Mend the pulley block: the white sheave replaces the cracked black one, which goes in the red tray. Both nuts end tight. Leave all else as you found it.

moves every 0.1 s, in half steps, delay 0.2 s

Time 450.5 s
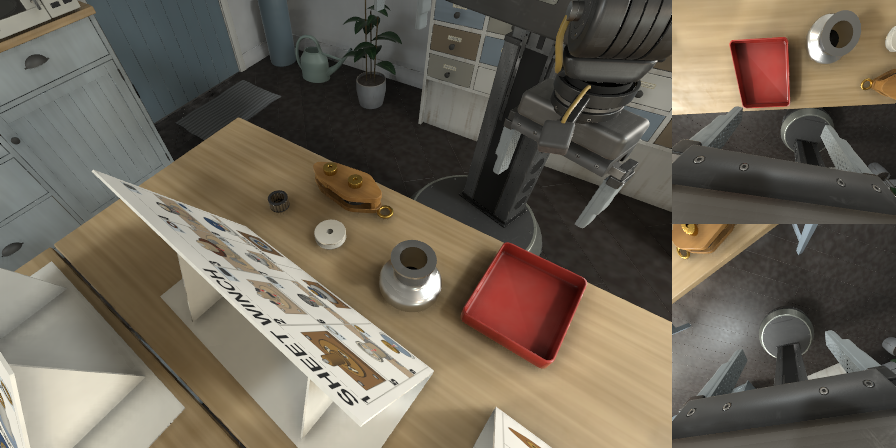C551 R528578441500600500442500582110e501484494 L561590331500600500442500582110e621514333

hold
B504500502
B516500507
B531500514
B544501521
L492508491 B553501525
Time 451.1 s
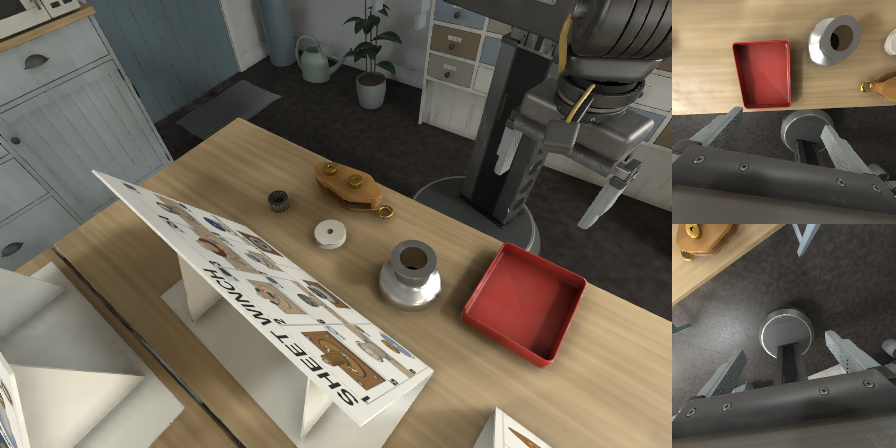C551 R526577438499600500441500581110e499484491 L561589329500600500441500581110e620514332

B558501526
B558501526
B553501526
B542501520
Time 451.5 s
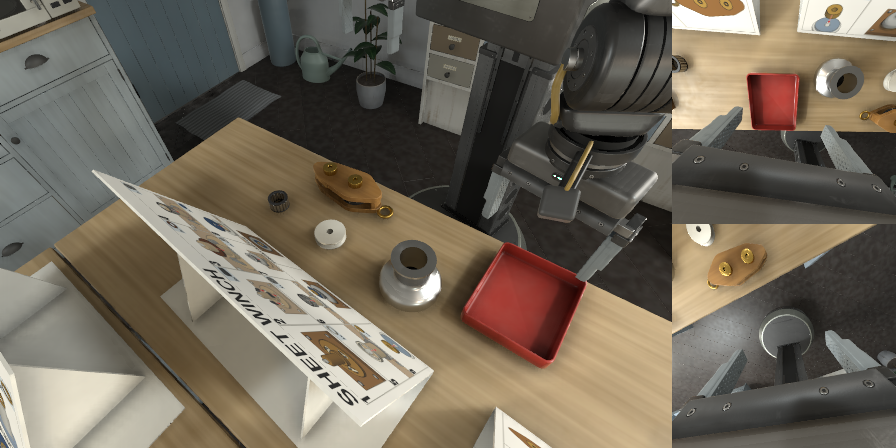C551 R510578417500600500436500577110e482484471 L553591311500600500436500577110e613514319

B529501514
B513500505
hold
hold
